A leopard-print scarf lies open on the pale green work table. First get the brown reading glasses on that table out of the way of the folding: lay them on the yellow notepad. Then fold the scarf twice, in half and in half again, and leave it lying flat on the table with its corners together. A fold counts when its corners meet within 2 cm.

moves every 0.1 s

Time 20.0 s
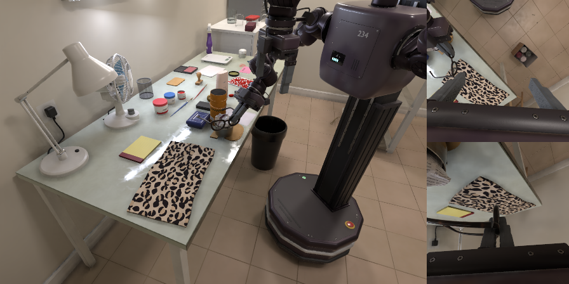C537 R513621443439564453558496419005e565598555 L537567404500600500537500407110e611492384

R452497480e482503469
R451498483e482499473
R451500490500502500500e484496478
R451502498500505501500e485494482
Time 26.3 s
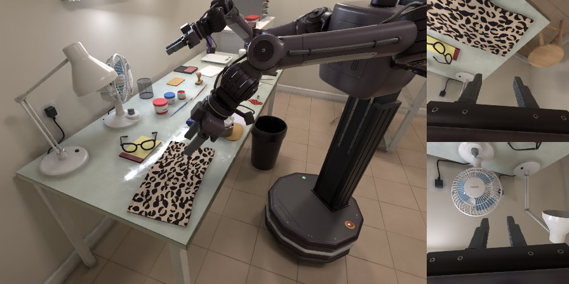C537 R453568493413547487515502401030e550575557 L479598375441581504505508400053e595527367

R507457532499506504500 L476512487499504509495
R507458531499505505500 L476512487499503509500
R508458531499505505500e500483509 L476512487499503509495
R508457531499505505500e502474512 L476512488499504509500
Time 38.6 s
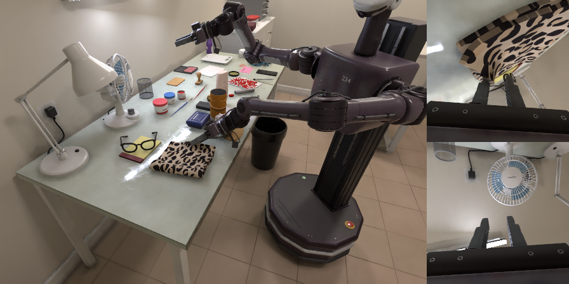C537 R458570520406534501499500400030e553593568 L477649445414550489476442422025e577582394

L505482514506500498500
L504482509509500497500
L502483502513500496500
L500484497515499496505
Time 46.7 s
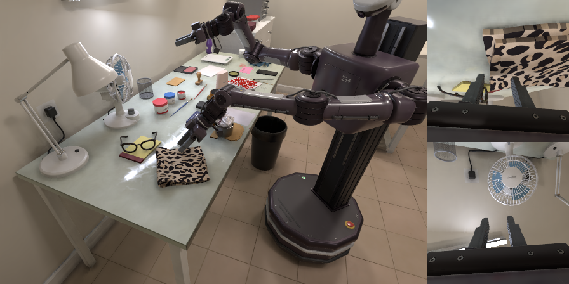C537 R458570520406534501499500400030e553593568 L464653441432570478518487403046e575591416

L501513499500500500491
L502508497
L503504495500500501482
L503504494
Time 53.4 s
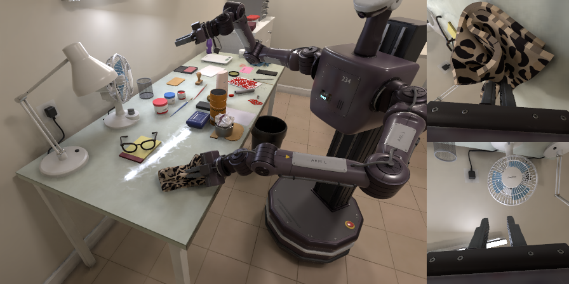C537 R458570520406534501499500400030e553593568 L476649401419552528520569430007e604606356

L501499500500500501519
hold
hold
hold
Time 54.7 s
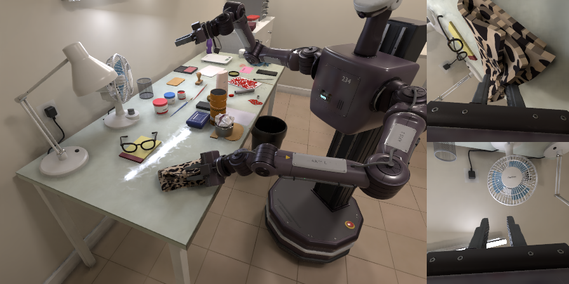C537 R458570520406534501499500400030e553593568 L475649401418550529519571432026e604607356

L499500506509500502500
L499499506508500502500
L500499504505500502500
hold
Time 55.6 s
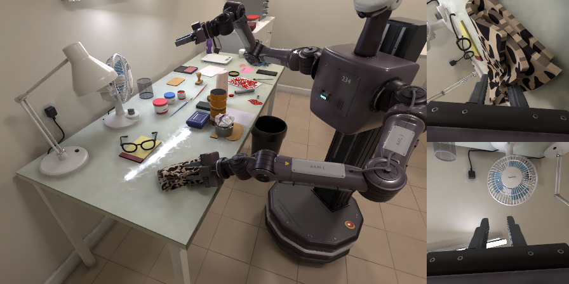C537 R458570520406534501499500400030e553593568 L475649404417544534517578440033e605610357

hold
hold
hold
hold
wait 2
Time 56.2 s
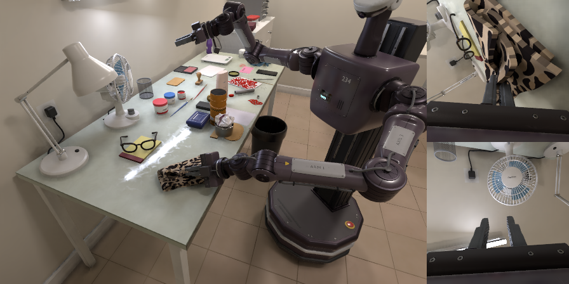C537 R458570520406534501499500400030e553593568 L475649404417544534517578440004e605610357

L503498495502500501500
L505498491504500501500
L505499490505500501500
L505499491505500502500e504501497
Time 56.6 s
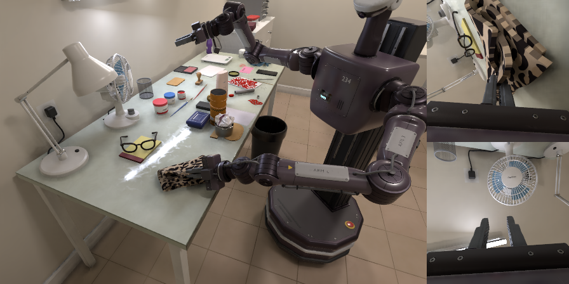C537 R458570520406534501499500400030e553593568 L476649401417541536516581444004e607611356

L505500490504500502500
L504501491504500501500
L505502491504500501500
L505502491504500501500
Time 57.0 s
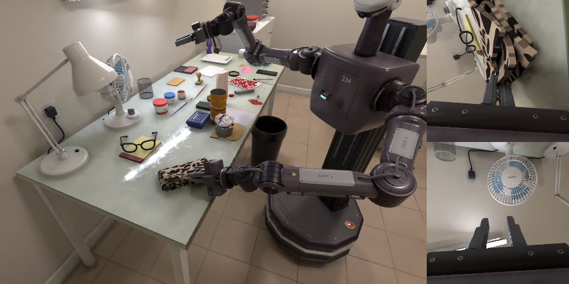C537 R458570520406534501499500400030e553593568 L477650397416537539514585449004e610612354

L503501495503500501500
hold
L501499500
hold
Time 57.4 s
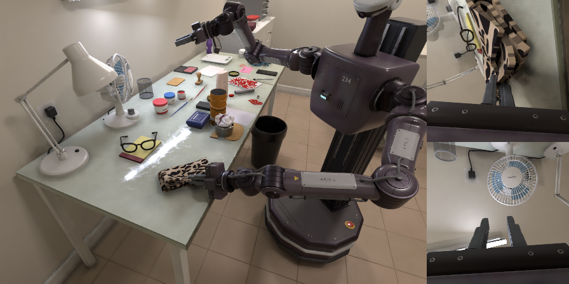C537 R458570520406534501499500400030e553593568 L478650396416536540513586451004e611613354

hold
L499498502496502499500
L497497505493503498516
hold
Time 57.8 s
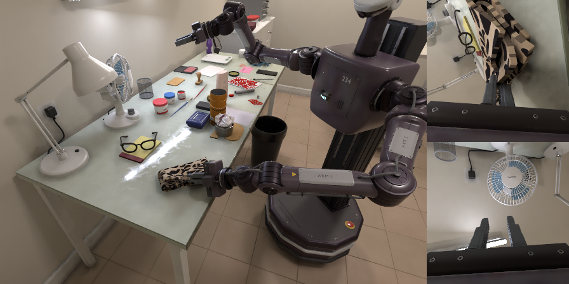C537 R458570520406534501499500400030e553593568 L477649397417539540513583446004e609611355

hold
hold
hold
hold
L501499498
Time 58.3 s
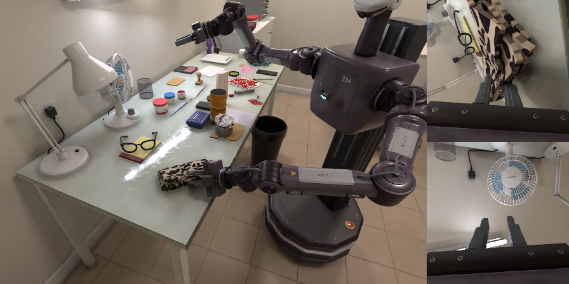C537 R458570520406534501499500400030e553593568 L477650397417540540514583446020e608611355

L503501492502501501500
L506502484504501501500
L508502480503500501500
L508498482500500500500
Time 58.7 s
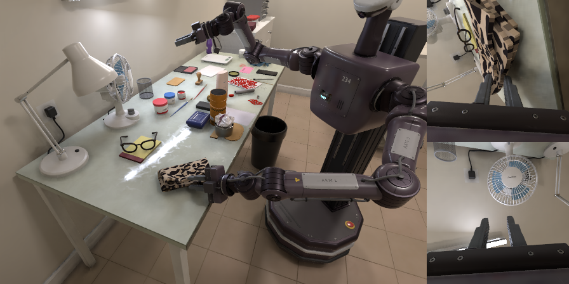C537 R458570520406534501499500400030e553593568 L479651391417537542512585449020e611612353

L508491486493500498500
L508484491487500497500
L508483495484500496500e499476494
L507484499484500496500
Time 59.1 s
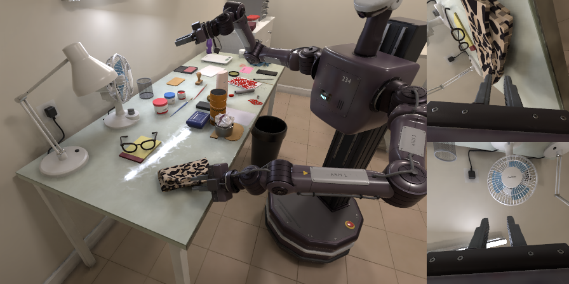C537 R458570520406534501499500400030e553593568 L482645387419547535516575436020e613605350

L505486502484500496500
L505489505484500496500
L504490507484500496500
L504491508484500496500
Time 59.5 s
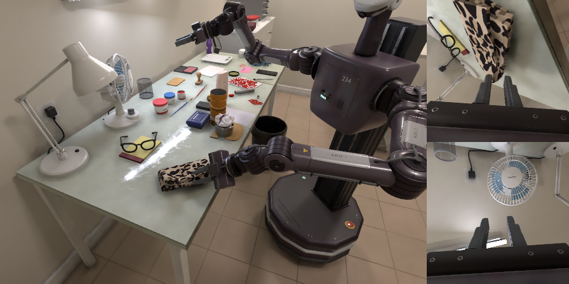C537 R458570520406534501499500400030e553593568 L483641389422559522520556419020e610597350

L504492510484500496500
L503494510484500496505
L503496514484500496500
L503497517483500496509e477484516
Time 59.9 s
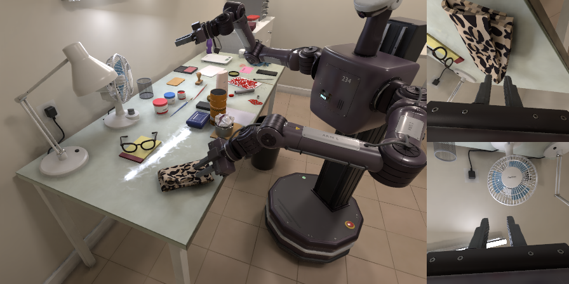C537 R458570520406534501499500400030e553593568 L484638394426567506522533408020e603591354

L502499518483500496500e475484520
L502500518484500496514
L502501519484499496500
L502501517485499497500
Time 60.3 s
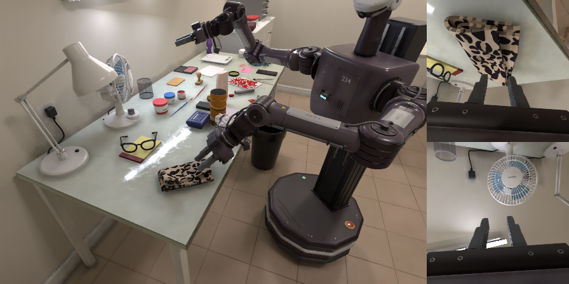C537 R458570520406534501499500400030e553593568 L485639402430571489524508403034e593585364

L502499510491500498500
hold
L502500499
hold
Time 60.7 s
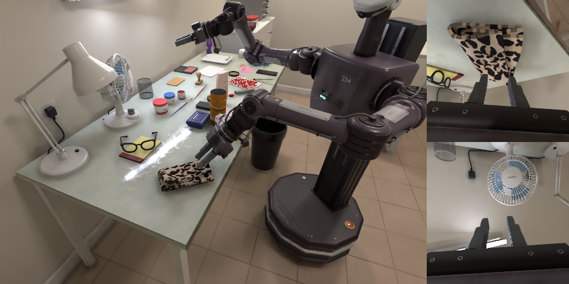C537 R458570520406534501499500400030e553593568 L485639404431571483524499403034e590584367

hold
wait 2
L501499500
hold
hold
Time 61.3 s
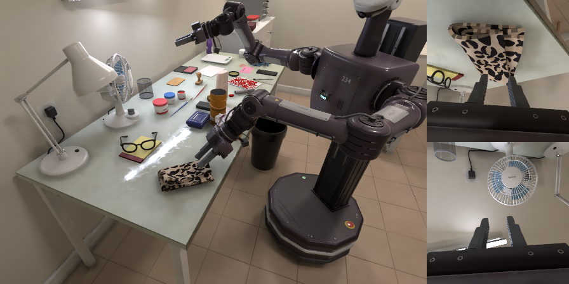C537 R458570520406534501499500400030e553593568 L485639405432571483524500403034e590584368

L501499500
hold
L501505500500497501503
L501515500501491501500
L501521500502488501504
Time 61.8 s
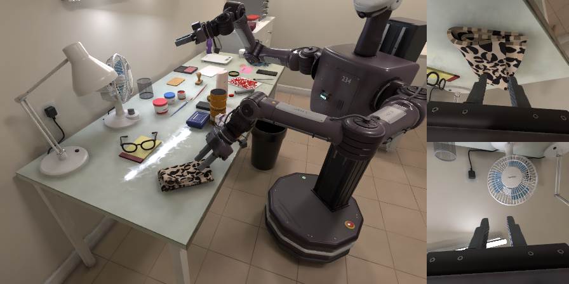C537 R458570520406534501499500400030e553593568 L485643405433571478532501405039e588586370

L501521501502488501500
L502518500502492501500e494508510
L502514499
L501509500500499500490
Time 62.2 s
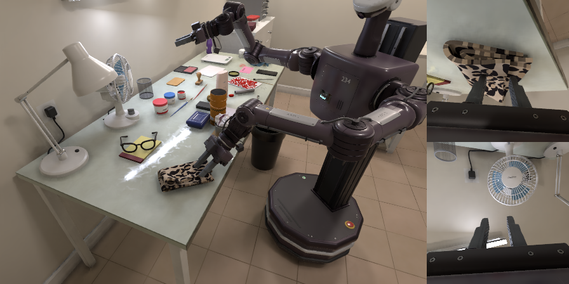C537 R458570520406534501499500400030e553594568 L485650405434570473541503409038e586590373

L500504502
L499500504500500501481
L500499504
L500499504499500501490
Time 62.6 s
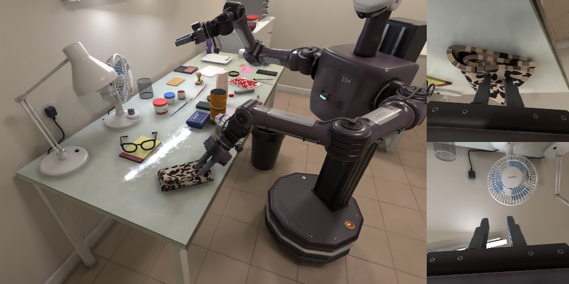C537 R458570520406534501499500400030e553594568 L484651407434570473541503409020e585591374

L499499504499500501490
L499499504500500501490
L500499504500500501490
L500499503500500501490
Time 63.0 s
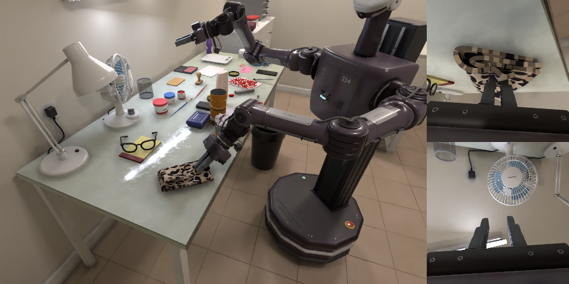C537 R458570520406534501499500400030e553594568 L483651409433569472541503409009e584591376

L501499501500500501495
hold
L501499499499500501500
L501497499
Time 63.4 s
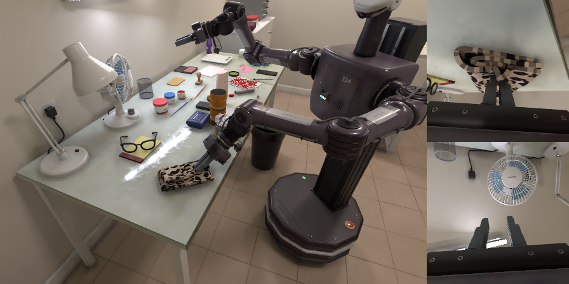C537 R458570520406534501499500400030e553594568 L483651409432568471541503409005e584591376

L501494500
L501493499
hold
hold
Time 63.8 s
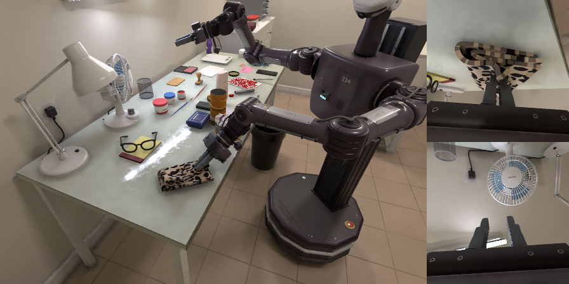C537 R458570520406534501499500400030e553594568 L483650409432568471541503409005e584591376

hold
L502499500
hold
L501499497500502500500
L501499494500504500500
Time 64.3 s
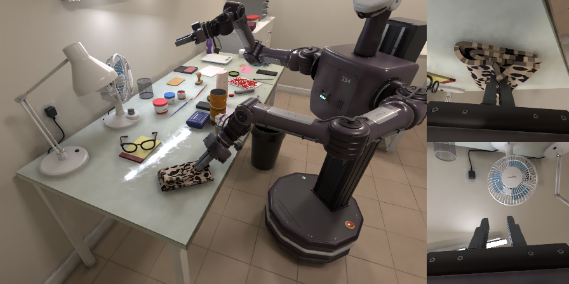C537 R458570520406534501499500400030e553594568 L483650408432568473539502408005e585590375

L502499492500505500500
L502499493501505500500
L501499493501505501500
L501499493500504501500
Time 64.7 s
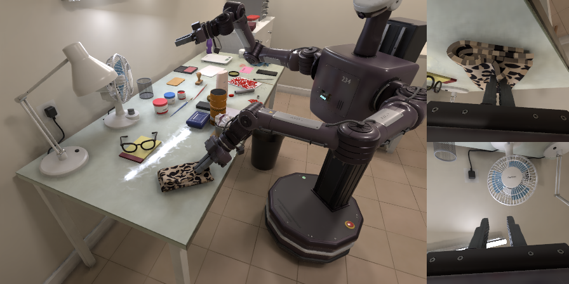C537 R458570520406534501499500400030e553594568 L483649405430567478533503406005e588590370

L502500496500503500500
hold
L501499500
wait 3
L501499499
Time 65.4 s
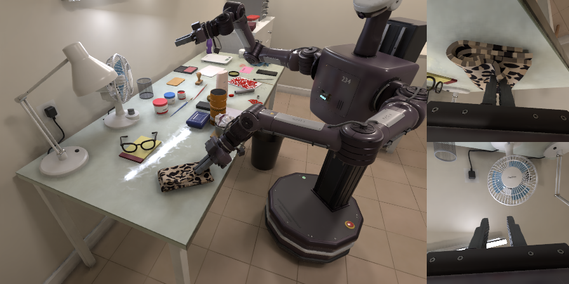C537 R458570520406534501499500400030e553594568 L483649404429568479531503405005e589590369

L501499498
hold
hold
hold
L502503500
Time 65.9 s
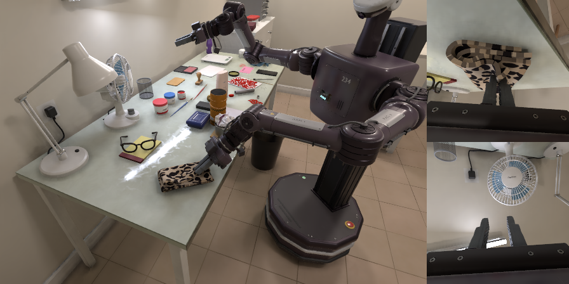C537 R458570520406534501499500400030e553594568 L483650404429568479531503405005e589590369

L502505499499500500510e498499503
L502504497498500499500
L502499496497500498519
L503499495496500498500
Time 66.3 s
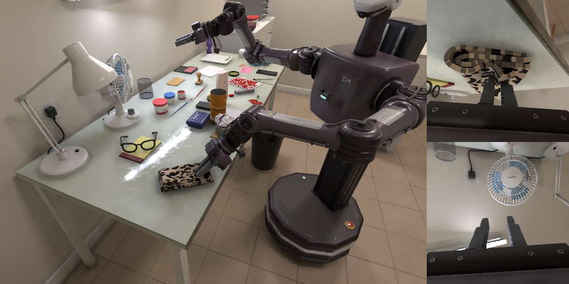C537 R458570520406534501499500400030e553593568 L484651403431568477531499405017e588589369

L503498495496500498523
L503499495496500498500
L502498495496500498509
L502498495496500498500
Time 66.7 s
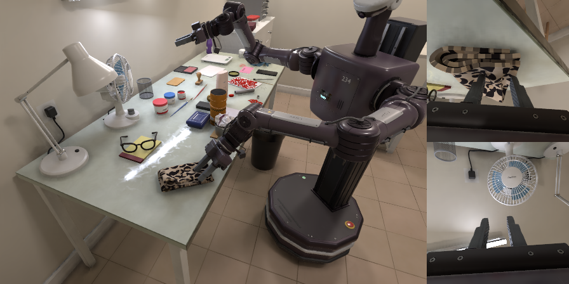C537 R458570520406534501499500400030e553593568 L484651401433569472531492405042e588588371

L503498495496500498500
hold
L502498499500499499500
L501494499503499500500
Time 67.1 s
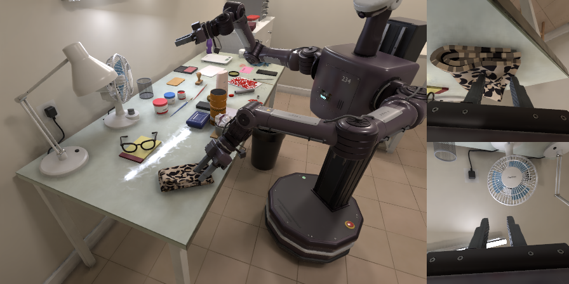C537 R458570520406534501499500400030e553593568 L485650400435570471531490406042e587587372

L501488499505500501500
L502485499507500502500
L501485500507500502500
L501491499
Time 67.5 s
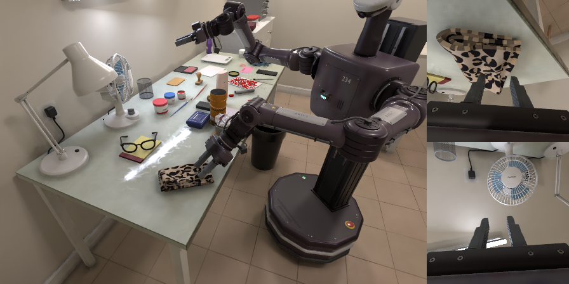C537 R458570520406534501499500400030e553593568 L485644400433571477532499405042e589587368

hold
hold
hold
L485491498500502502496
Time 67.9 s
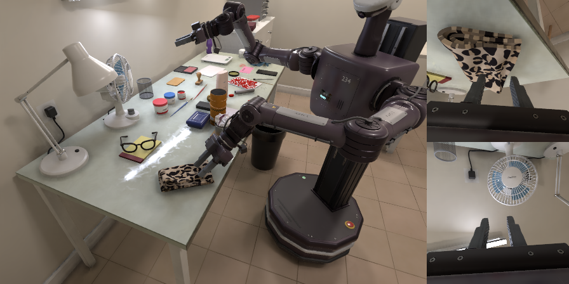C537 R458570520406534501499500400030e553593568 L484644400433570477531499405042e589586368

L469484496499503504493e489494514
L463485495499504503500e488493520
L463489495499504503500e486498522
L463495494500504502500e485502527
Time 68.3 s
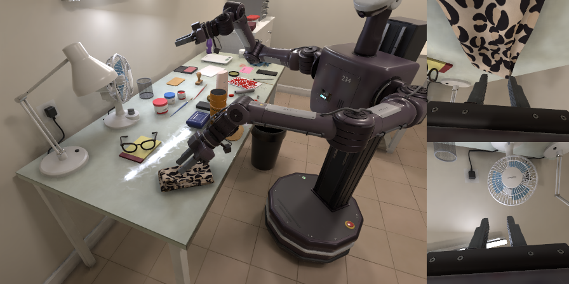C537 R458570520406534501499500400030e553593568 L467639397429567480526499403035e585584375

L465502495500504501500e483504533
L475508496
L487512497
L494515498
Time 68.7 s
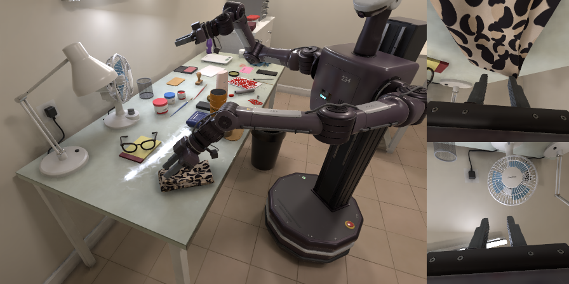C537 R458570520406534501499500400030e553593568 L457643396428567482523499403035e580586386

L496516498
L496517498
L496516498
L499514499
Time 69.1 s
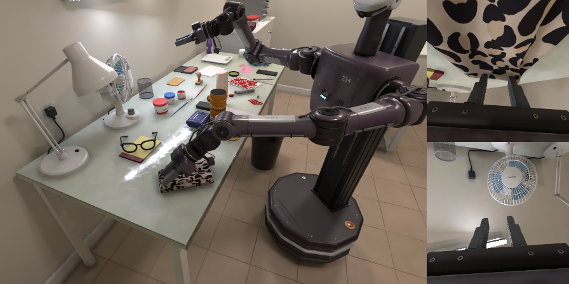C537 R458570520406534501499500400030e553593568 L454651395428567482523499403035e578591390

L501509500
L502504499
L502502499
hold
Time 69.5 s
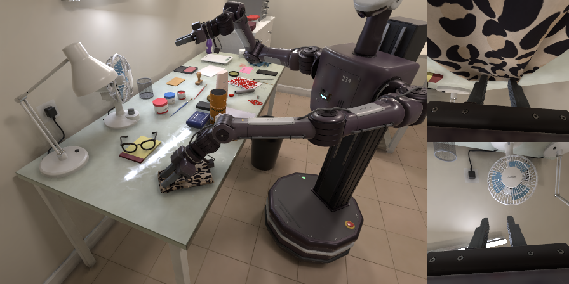C537 R459570520406534501499500400030e553593568 L454652395427567482523499403035e578593391

hold
L504488500
L506476500
L507471500
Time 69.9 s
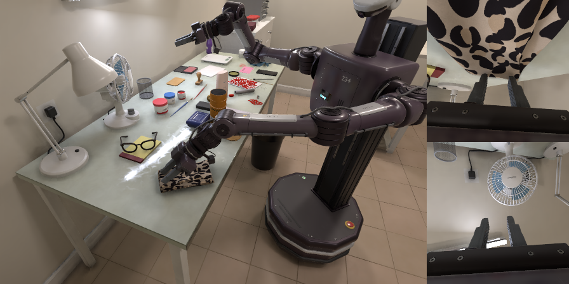C537 R458570520406534501499500400030e553593568 L455646395428567482523499403035e578590389

L510472502
L519475504e507483483
L529477506e512484474
L540480508
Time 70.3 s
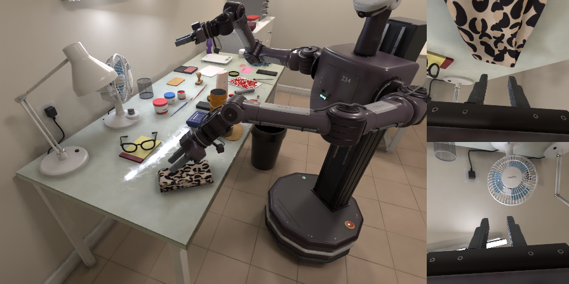C537 R458570520406534501499500400030e553593568 L465636398427567482523499403035e582583380

L547483510501500499523
L548487511501499498500
L548491511501498498540e515494481
L548494511501498497540e512494485
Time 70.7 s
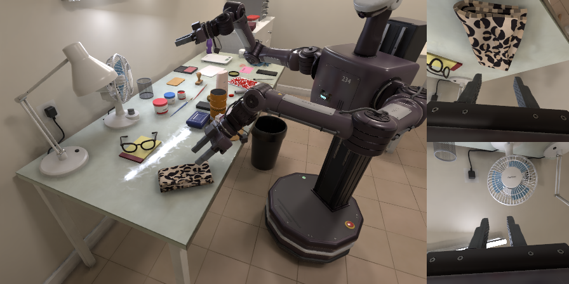C537 R458570520406534501499500400030e553593568 L485631403429568482525500403062e591580367

L549495510500498496540e509496489
L550496510501498496540e507497491
L546497509501497497527e508492493
L528498505e502491499
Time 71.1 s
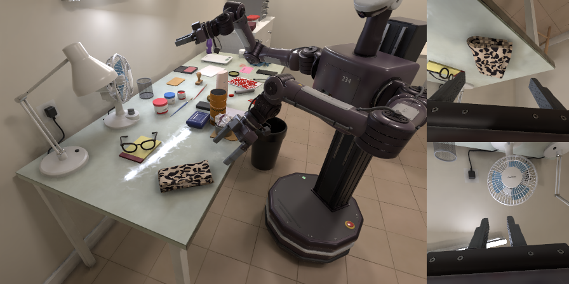C537 R459570520406534501499500400030e553593568 L505629407432571480528500404110e596577362

L510500502
hold
L501500500500500499500
hold
